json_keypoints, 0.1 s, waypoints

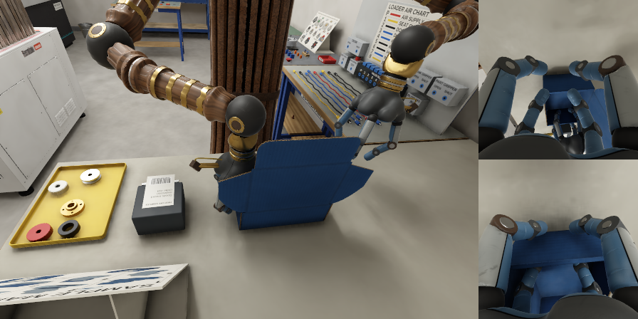R 656 -115 39, -6 0 -100, -70 72 4, 55, tips 0 -37 179, 37 0 179, 0 37 179, -42 0 181. L 581 237 156, 14 -17 -98, 65 76 -4, 55, tips 0 37 179, 37 0 179, 0 -37 179, -37 0 179. Base. Camera 1075 -183 549, -76 12 -64, 11 99 6
{"right": {"points": [663.1, -114.4, 158.3, 681.9, -141.6, 37.0, 629.6, -87.7, 40.1], "thumb": [0.0, -37.4, 178.6], "index": [37.5, -0.1, 178.9], "middle": [-0.3, 37.3, 179.0], "ring": [-41.5, -0.4, 180.6]}, "left": {"points": [564.5, 257.9, 273.2, 605.6, 265.6, 154.6, 556.8, 209.1, 157.6], "thumb": [0.0, 37.5, 179.0], "index": [36.9, -0.1, 179.0], "middle": [-0.2, -36.9, 179.0], "ring": [-37.0, 0.3, 178.8]}, "base": [0.0, 0.0, 0.000]}

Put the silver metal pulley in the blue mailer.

{"right": {"points": [658.4, -120.0, 228.5, 677.3, -148.3, 106.8, 622.3, -91.5, 110.8], "thumb": [0.0, -39.5, 178.6], "index": [39.6, -0.1, 179.1], "middle": [-0.3, 39.3, 179.0], "ring": [-39.1, -0.4, 178.8]}, "left": {"points": [563.6, 259.0, 273.3, 604.7, 266.1, 154.7, 556.5, 209.1, 158.1], "index": [37.0, -0.2, 178.9], "middle": [-0.2, -37.0, 179.0], "ring": [-37.1, 0.3, 178.8]}}
